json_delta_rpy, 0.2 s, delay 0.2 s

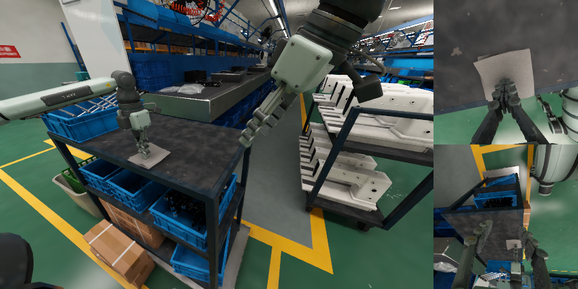R 431 78 1046, 14 39 -91, -94 33 0, 61. L 428 457 882, -1 0 -100, -2 -100 0, 0. Camera 149 38 1176, 78 37 -51, 43 -90 0

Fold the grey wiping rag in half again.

{"right": {"position": {"x": 0.0, "y": 0.1, "z": 0.0}}, "left": {"position": {"x": -12.5, "y": 15.6, "z": 0.1}, "rotation": {"roll": -0.3, "pitch": 0.1, "yaw": 1.4}}}
